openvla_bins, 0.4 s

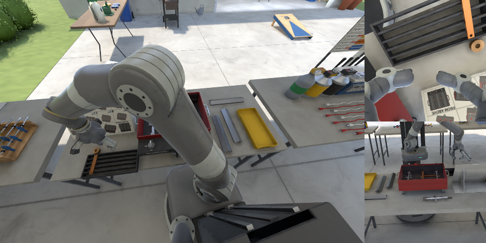R -400 124 635, -1 58 82, -96 -22 14, 32, tips 0 -29 158, 30 124 157, 0 26 160, -30 125 157. Base. Head -15 55. Camera 774, 0 -57 -82

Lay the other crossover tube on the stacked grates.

182 96 127 129 154 166 54 128 128 128 128 128 128 128 128 128 128 128 128 128 128 128 128 128
